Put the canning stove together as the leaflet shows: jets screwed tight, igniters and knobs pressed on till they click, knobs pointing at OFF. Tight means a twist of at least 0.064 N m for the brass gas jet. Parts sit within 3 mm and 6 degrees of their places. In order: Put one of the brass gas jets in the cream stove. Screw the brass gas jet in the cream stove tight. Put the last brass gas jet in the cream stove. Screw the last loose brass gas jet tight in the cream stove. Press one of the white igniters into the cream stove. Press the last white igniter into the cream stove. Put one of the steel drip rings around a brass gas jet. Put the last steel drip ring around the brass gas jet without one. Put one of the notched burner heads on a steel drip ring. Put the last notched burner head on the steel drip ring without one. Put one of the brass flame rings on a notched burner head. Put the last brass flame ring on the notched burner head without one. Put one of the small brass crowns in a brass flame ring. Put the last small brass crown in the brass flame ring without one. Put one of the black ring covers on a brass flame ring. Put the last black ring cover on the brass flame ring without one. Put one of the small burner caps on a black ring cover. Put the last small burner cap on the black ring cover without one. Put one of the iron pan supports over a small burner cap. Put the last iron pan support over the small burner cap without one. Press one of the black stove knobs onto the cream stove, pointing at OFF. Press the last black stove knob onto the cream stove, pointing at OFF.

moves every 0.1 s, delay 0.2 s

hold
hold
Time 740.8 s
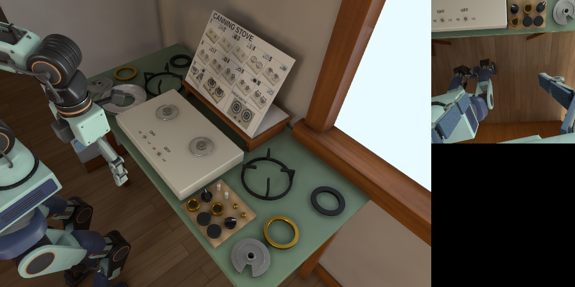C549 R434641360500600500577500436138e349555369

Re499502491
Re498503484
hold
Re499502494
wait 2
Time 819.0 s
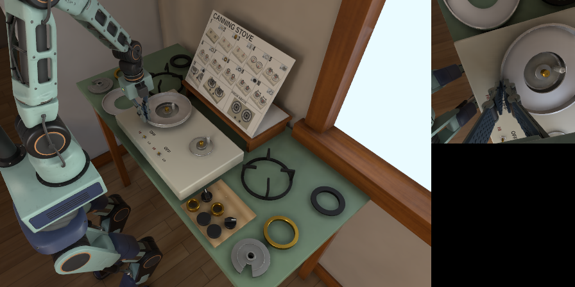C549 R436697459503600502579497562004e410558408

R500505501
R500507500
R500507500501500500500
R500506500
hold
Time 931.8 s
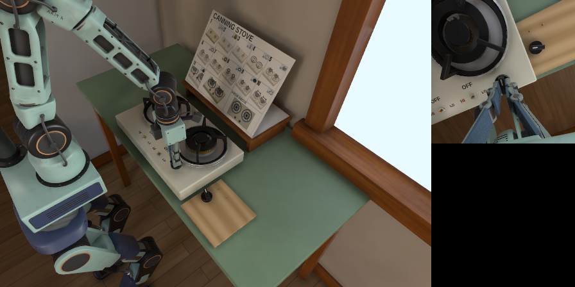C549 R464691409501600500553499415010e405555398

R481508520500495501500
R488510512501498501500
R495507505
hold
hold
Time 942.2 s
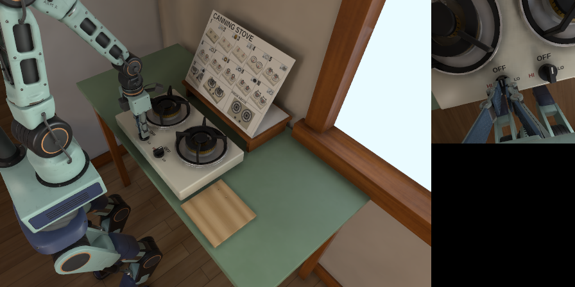C549 R437697441500600500562500421010e402556404

R501500502
hold
hold
R501499502
hold
hold
R500500500
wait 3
R500500500500500500514
R500500500500500500510
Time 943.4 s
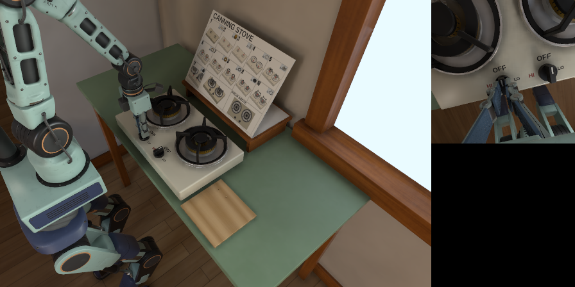C549 R437697441500600500562500421010e402556404

hold
hold
hold
hold
R500486501
R501475501
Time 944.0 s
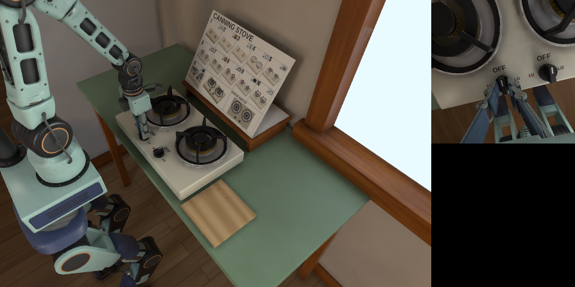C549 R437697441500600500562500421021e402556404

R500481500
R500494500
hold
R500492500500500500540
R499470500500500500540
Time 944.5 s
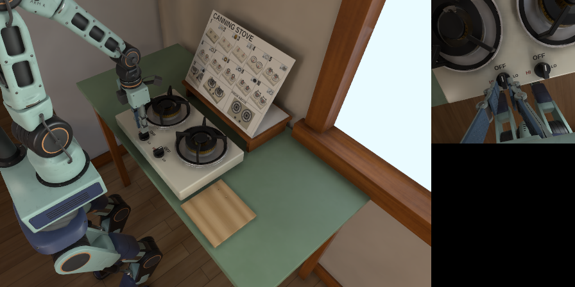C549 R437690441500600500562500421021e398554398

R499451500500500500540e479497463
R499447500500500500540e482499461
R499453500500500501540
R500463499499501501540
R500474500499500500540
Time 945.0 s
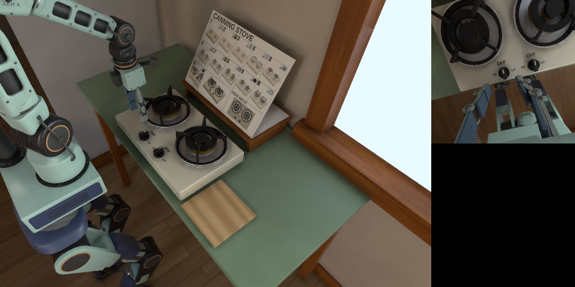C549 R437668441500600501562501421072e389554382

R501488500499500500540
R501497500500500500538
hold
hold
hold
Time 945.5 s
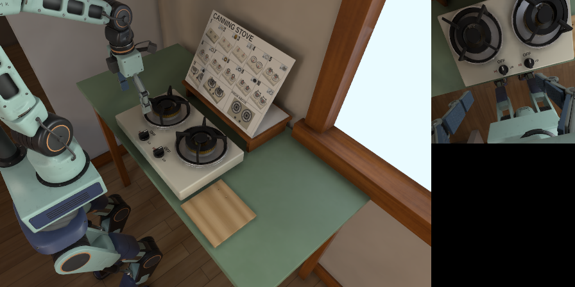C549 R437661441500600501562500421138e387554378

hold
hold
hold
hold
hold
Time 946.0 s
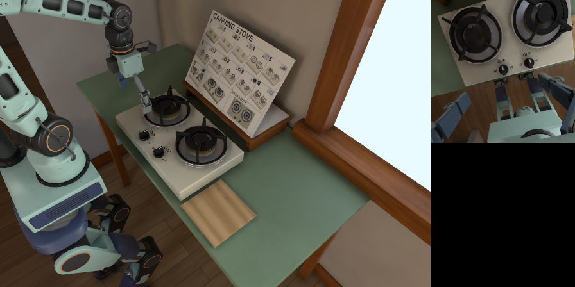C549 R437661441500600501562500421138e387554378

hold
hold
hold
hold
hold
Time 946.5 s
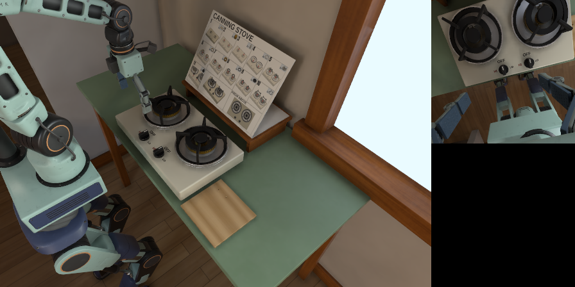C549 R437661441500600501562500421138e387554378

done
